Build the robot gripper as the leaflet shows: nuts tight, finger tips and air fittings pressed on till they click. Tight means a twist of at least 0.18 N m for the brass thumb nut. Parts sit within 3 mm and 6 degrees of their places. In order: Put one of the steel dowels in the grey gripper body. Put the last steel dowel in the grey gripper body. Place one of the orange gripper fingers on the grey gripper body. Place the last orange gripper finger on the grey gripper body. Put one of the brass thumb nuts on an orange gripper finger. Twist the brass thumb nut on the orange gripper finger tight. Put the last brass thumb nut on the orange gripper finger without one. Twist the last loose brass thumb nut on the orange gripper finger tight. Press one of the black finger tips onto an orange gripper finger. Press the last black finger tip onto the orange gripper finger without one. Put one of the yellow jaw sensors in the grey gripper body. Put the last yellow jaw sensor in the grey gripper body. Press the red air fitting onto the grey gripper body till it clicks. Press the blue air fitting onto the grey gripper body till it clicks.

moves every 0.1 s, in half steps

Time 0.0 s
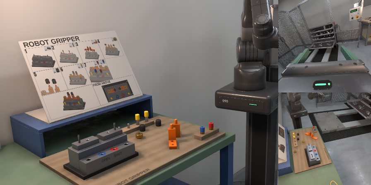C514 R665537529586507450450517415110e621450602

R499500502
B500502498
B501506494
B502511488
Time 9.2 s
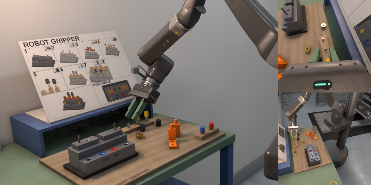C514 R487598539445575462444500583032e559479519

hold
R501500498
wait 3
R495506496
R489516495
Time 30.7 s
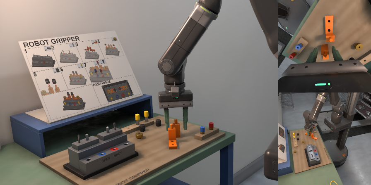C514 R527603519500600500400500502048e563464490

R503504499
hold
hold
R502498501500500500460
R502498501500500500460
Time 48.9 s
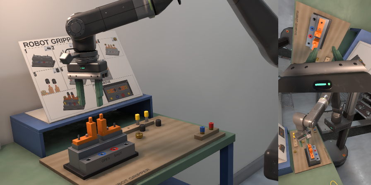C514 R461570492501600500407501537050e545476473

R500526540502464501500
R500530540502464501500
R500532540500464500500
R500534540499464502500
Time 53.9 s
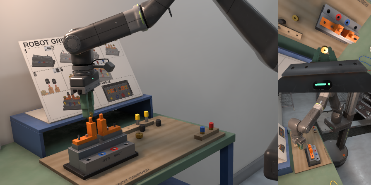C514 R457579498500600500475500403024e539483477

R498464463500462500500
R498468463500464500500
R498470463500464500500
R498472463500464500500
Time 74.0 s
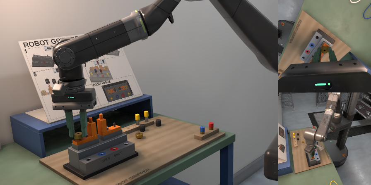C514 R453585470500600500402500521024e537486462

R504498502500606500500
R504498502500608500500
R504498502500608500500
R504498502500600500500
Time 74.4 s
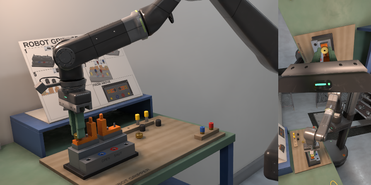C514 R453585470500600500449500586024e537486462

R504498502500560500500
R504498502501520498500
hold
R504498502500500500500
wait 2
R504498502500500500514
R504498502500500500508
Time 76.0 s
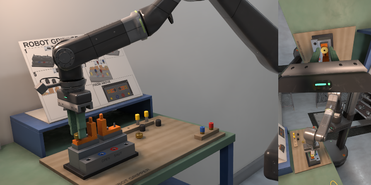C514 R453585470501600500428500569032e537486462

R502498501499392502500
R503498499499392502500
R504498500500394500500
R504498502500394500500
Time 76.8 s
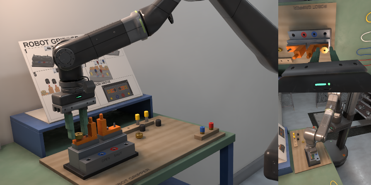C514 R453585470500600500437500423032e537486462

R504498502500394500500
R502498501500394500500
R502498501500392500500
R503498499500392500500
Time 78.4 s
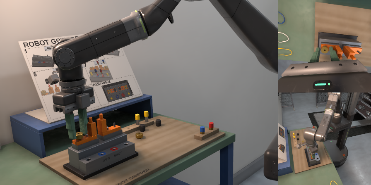C514 R453585470500600500551500586032e537486462

R504498502500400500500
R504498502500438500500
hold
hold
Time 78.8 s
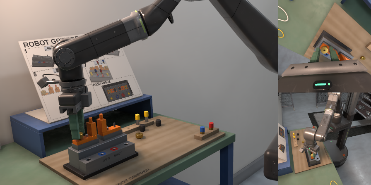C514 R453585470500600500516500599032e537486462

R502498501500500500468
hold
hold
hold
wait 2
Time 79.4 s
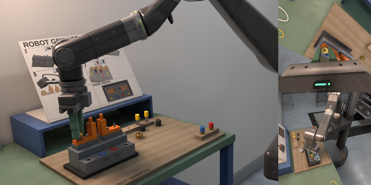C514 R453585470500600500516500599024e537486462

R504498502500508500500
R504498502500546500500
R504498502502586501500
R504498502502604501500
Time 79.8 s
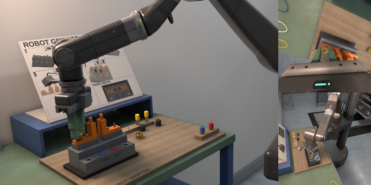C514 R453585470500600500548500588024e537486462

R504498500500608500500
R503498499500606500500
R503498499500606500500
R502498501500608500500
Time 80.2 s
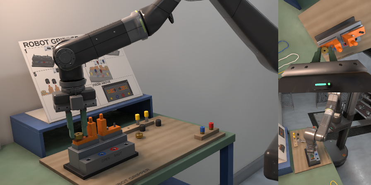C514 R453585470500600500597500524024e537486462

R502498501500608500500
R502498501500606500500
R502498501500606500500
R502498501500608500500
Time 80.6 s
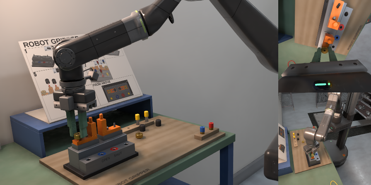C514 R453585470500600500584500445024e537486462

R502498501500608500500
R502498501500606500500
R502498501500606500500
R502498501500608500500
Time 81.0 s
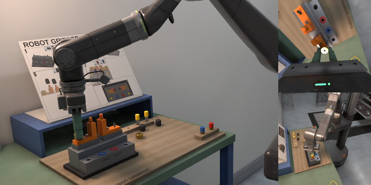C514 R453585470500600500517500401024e537486462

R502498501500608500500
R502498501500606500500
R502498501500606500500
R502498501500608500500
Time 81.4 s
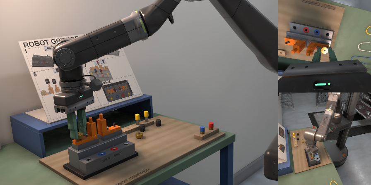C514 R453585470500600500439500420024e537486462

R501498503500608500500
R501498503500606500500
R501498503500606500500
R501498503502608501500
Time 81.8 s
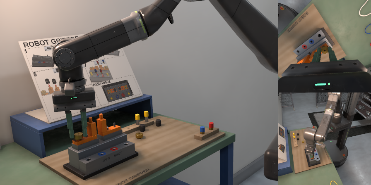C514 R453585470500600499400500490024e536486462

R502498501502608501500
R504498502500606500500
R504498502500606500500
R504498502500608500500
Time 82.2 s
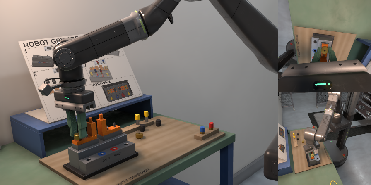C514 R453585470500600500425500566024e537486462

R504498502500600500500
R504498502500562500500
hold
hold
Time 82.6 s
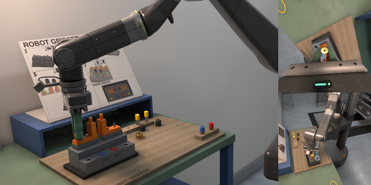C514 R453585470500600500465500594024e537486462

hold
R504498502500500500515
R504498502500500500508
hold
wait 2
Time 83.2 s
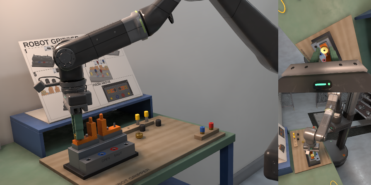C514 R453585470500600500465500594032e537486462

hold
R503498499500474500500
R503498499500432500500
R502498501500402500500
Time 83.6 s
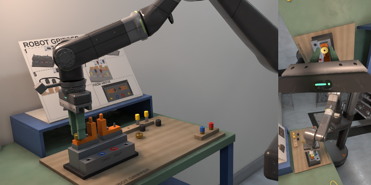C514 R453585470500600500435500576032e537486462

R502498501500394500500
R502498501500394500500
R504498500500394500500
R504498500500392500500
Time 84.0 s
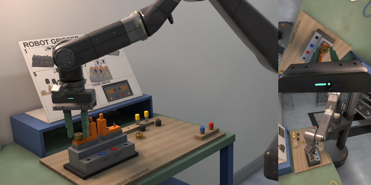C514 R453585470500600500400500504032e536486462

R502496501499392502500
R502498501499394502500
R504498502500394500500
R503498499500392500500
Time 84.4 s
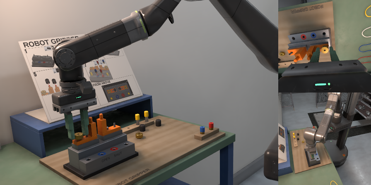C514 R453585470500600500429500430032e537486462

R503498499500392500500
R502498501500394500500
R504498502500394500500
R504498502500394500500
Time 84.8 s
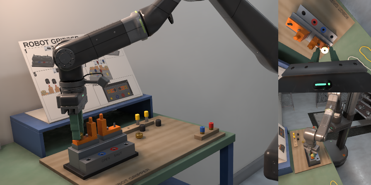C514 R453585470500600500503500400032e537486462

R503496499500394500500
R503498499500392500500
R502498501500392500500
R504498502500394500500
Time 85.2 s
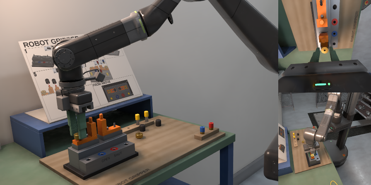C514 R453585470501600500576499434032e536486462

R504498502499394502500
R502498501499394502500
R502498501502394501500
R503498499502392501500
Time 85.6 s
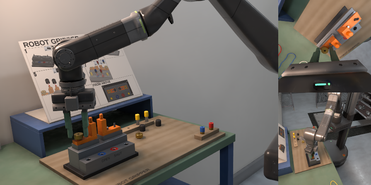C514 R453585470500600500599500510032e537486462

R504498500500392500500
R504496502500394500500
R502498501500394500500
R503498499500392500500
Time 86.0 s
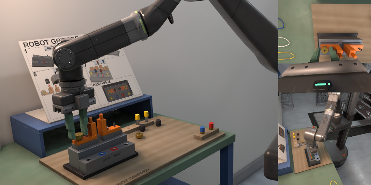C514 R453585470500600500560500580032e537486462

R503498499500392500500
R504498502500418500500
R504498502500462500500
hold
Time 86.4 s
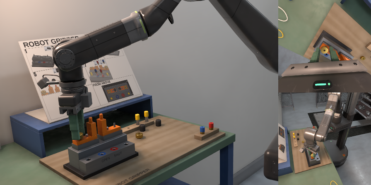C514 R453585470500600501516499599032e537486462

hold
R502498501499500502468
hold
hold
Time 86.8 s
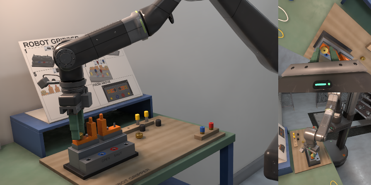C514 R453585470500600500516500599032e537486462

hold
hold
hold
R504498502500524500500
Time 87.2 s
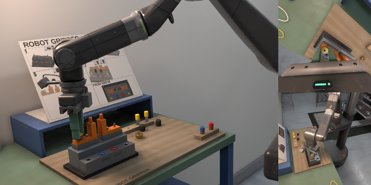C514 R453585470500600500518500598024e537486462

R504498502500566500500
R502498501500592500500
R502498501500600500500
R502498501500600500500
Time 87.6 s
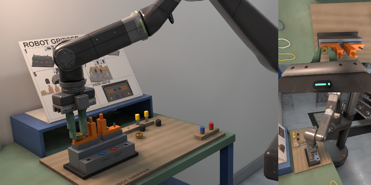C514 R453585470500600500577500564024e537486462

R502498501500600500500
R502498501500602500500
R502498501500602500500
R502498501500600500500
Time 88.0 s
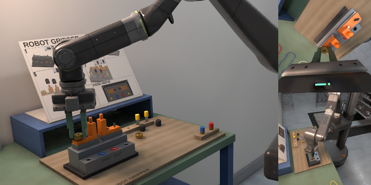C514 R453585470500600500600500492024e537486462

R502496501500600500500
R502496501500602500500
R502498501500602500500
R502498501500600500500
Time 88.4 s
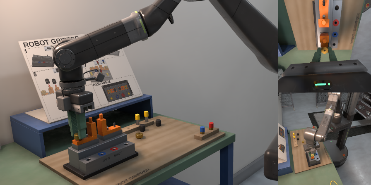C514 R453585470500600500565500424024e537486462

R502496501500600500500
R502496501500602500500
R502496501500602500500
R502496501500600500500
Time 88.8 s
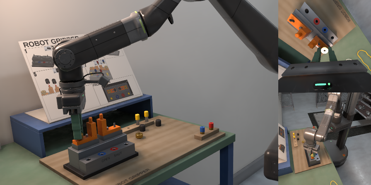C514 R453585470501600500494500400024e536486462

R502496501499600502500
R502496501499602502500
R502496501500602500500
R502496501500600500500
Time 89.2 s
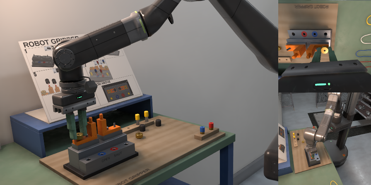C514 R453585470500600500425500433024e537486462

R502496501500600500500
R502496501502602501500
R502496501502602501500
R502496501500600500500
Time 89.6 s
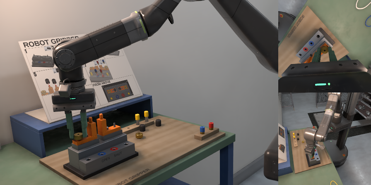C514 R453585470500600500400500504024e537486462

R502496501500602500500
R502496501500602500500
R502496501500602500500
R502498501499580502500
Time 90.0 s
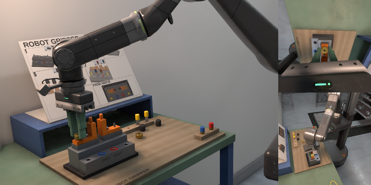C514 R453585470501600500430501571025e536486462

R502498501501540503500
hold
hold
R504498502500516500500
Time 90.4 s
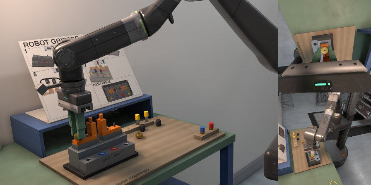C514 R453585470500600500438500578024e537486462

R504498502500530500500
R502498501500522500500
R502498501
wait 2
R502498501500502500514
R502498501500502500508
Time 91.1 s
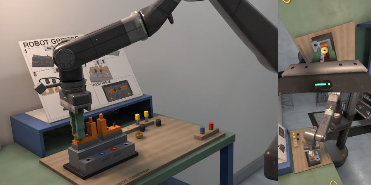C514 R453585470500600500447500585025e536486462

hold
hold
hold
hold
hold
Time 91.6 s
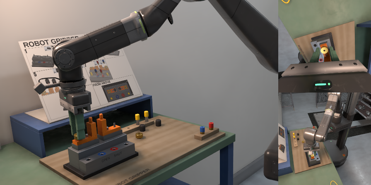C514 R453585470500600500448500585033e536486462

hold
R504498500500456500500
R504498500500412500500
R502498501499398502500
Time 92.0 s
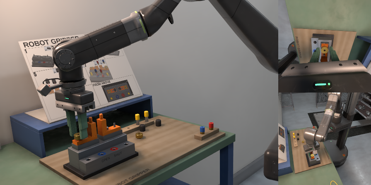C514 R453585470500600500417500556033e536486462

R502498501499396502500
R502498501500396500500
R503498499500396500500
R503498499500396500500
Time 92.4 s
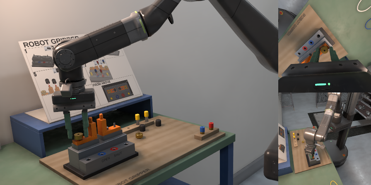C514 R453585470500600500402500479033e537486462

R504496502500396500500
R504498502500396500500
R502498501500402500500
R502496501500426500500
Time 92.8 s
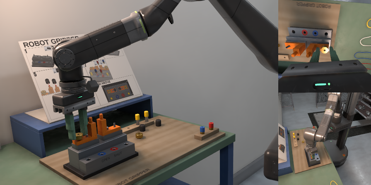C514 R453585470500600500443500418033e537486462

R504492500500454500500
R504490500500474500500
R502486501500484500517
R502474501
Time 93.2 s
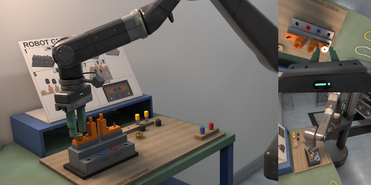C514 R453583470500600500459500409033e537485462

R505458503500498500500
R511434510500494500500
R517416520500488500500
R530422535500482500500
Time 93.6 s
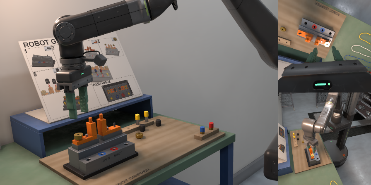C514 R456568473500600500466500406050e542480464

R542444547500474500500
R550472558500468500500
R552496563500464500500
R553516564500464500500
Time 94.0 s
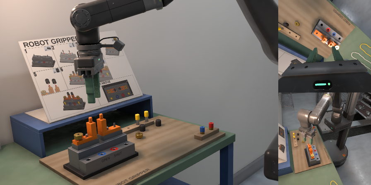C514 R466564486500600500490500400050e550471470

R554530562500464500500
R553538564500464500500
R555546565500464500500
R555554565500462500500
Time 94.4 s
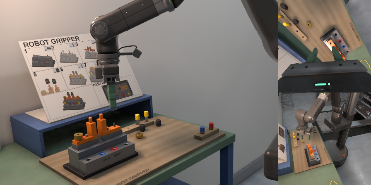C514 R478574500500600499518499402050e554468476

R554560562502462501500
R552566561502464501500
R551572560500466500500
R548576557500468500500
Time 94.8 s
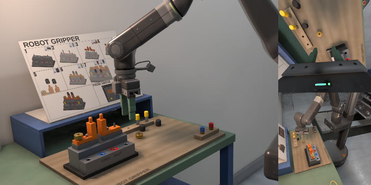C514 R489589514500600499545499410050e553470484

R543574550502472501500
R533564536503478499500
R522552524500486500500
R512532512500494500500
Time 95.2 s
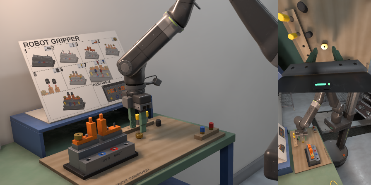C514 R495603521500600499557499418050e549475490

R507514504
R503502499
hold
hold
R502500501
